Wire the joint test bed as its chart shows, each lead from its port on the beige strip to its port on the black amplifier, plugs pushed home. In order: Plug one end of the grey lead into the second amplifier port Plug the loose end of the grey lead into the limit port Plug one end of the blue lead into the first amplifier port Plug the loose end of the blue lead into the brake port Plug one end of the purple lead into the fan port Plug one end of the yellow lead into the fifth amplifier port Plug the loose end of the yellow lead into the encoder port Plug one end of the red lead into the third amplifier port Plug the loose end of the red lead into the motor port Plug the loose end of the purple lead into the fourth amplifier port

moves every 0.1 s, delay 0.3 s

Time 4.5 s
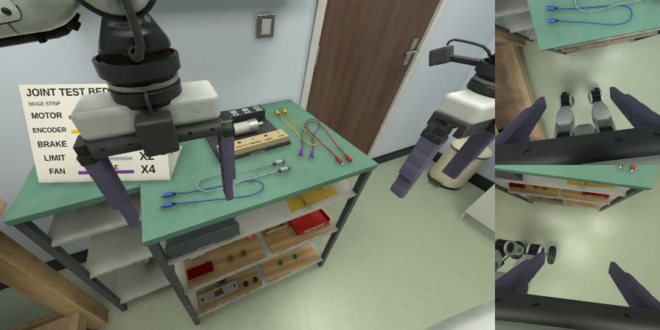C541 R584571319500600500594500535128e631514261 L476563299500600500594500535128e410508264 E480541

hold
B500500502
B500500506
B500500511
B500500517
B500500523
B500500528
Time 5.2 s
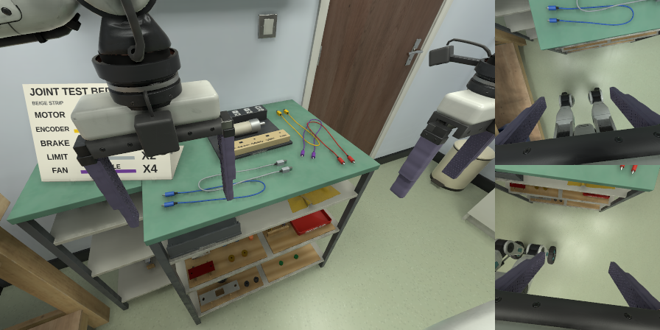C541 R584571319500600500594500535128e631514261 L476563299500600500594500535128e410508264 E480541

R499500500 L499500500 B500500533
B500500539
B500500544
R500500501 B500500549
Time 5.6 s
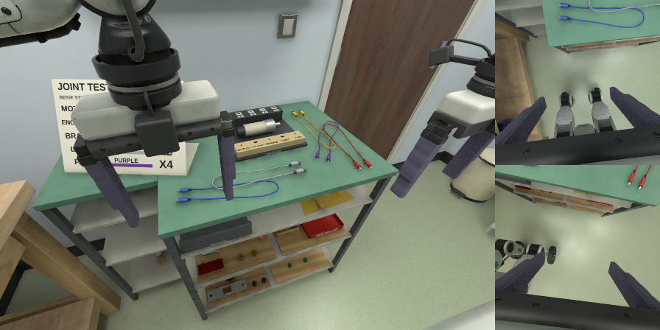C541 R584571319500600500594500535128e631514261 L476563299500600500594500535128e410508264 E480541

B500500553
B500500557
R499500500 B500500561
B500500565
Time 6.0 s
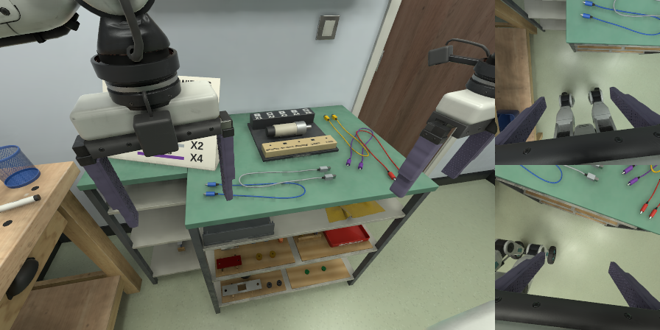C541 R584571319500600500594500535128e631514261 L476563299500600500594500535128e410508264 E480541

B500500568
B500500571
B500500574
L499500499 B500500577
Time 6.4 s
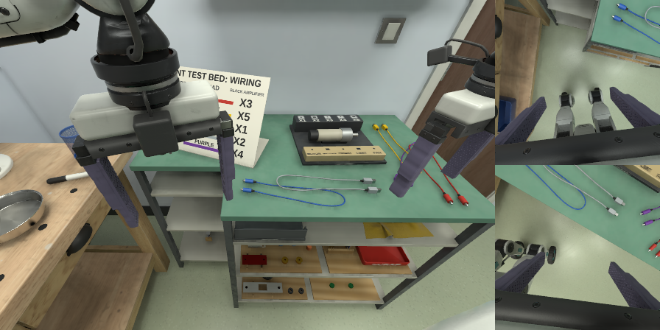C541 R584571319500600500594500535128e631514261 L476563299500600500594500535128e410508264 E480541

B500500579
B500500581
B500500582
B500500582
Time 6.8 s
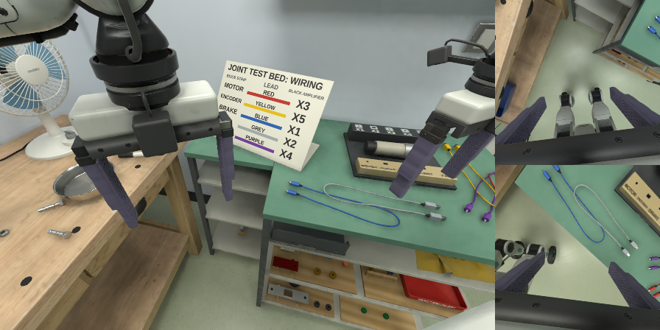C541 R584571319500600500594500535128e631514261 L476563299500600500594500535128e410508264 E480541

B500500583
B500500583
B500500583
B500500582
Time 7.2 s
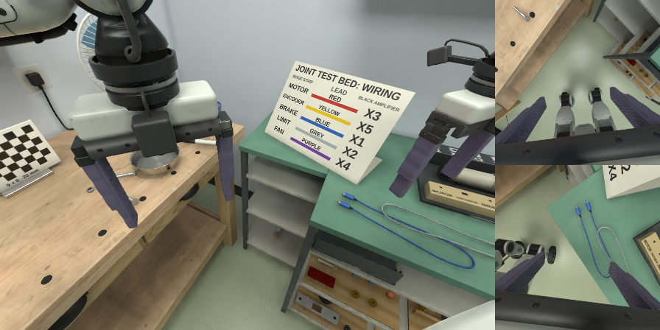C541 R584571319500600500594500535128e631514261 L476563299500600500594500535128e410508264 E480541

B500500581
B500500580
B500500578
B500500576
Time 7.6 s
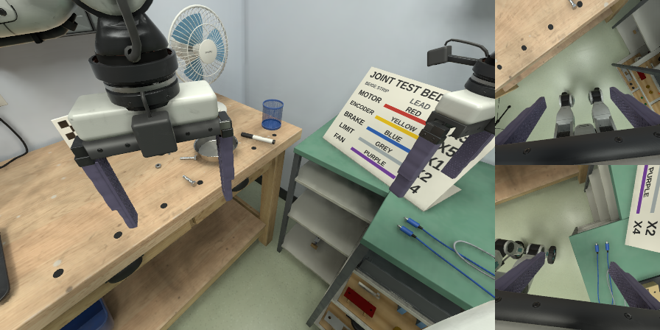C541 R584571319500600500594500535128e631514261 L476563299500600500594500535128e410508264 E480541

B500500573
B500500570
B500500567
B500500564
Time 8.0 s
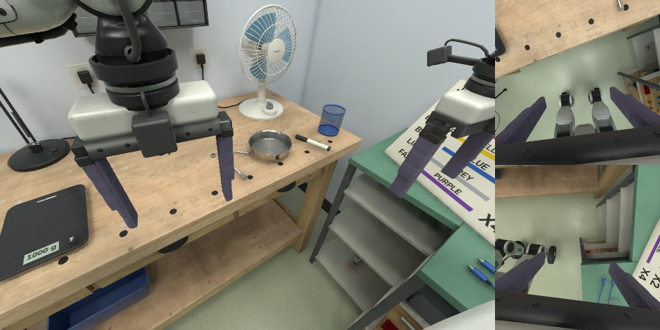C541 R584571319500600500594500535128e631514261 L476563299500600500594500535128e410508264 E480541

B500500560
L501500500 B500500556
B500500551
B500500546
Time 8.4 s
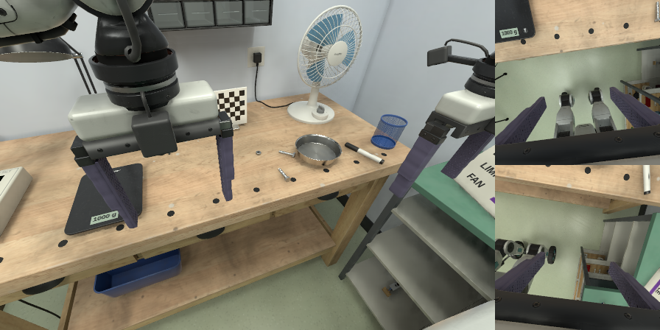C541 R584571319500600500594500535128e632514258 L476563299500600500594500535128e411508266 E480541

B500500542
B500500537
B500500532
R501500500 B500500526
